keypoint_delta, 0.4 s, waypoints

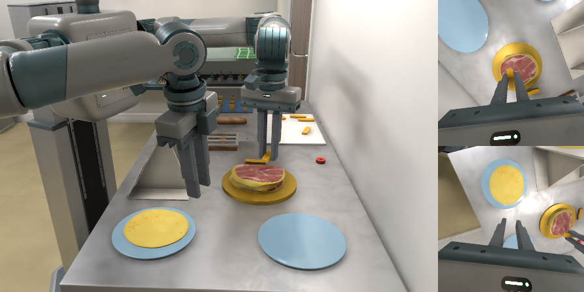R -46 347 602, 6 99 13, 46 -14 88, 28. L 112 383 809, 0 100 0, -89 0 46, 18. Camera 478, -1 41 91, 100 2 0

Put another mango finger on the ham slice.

R500500500 L499532490505500497497500501
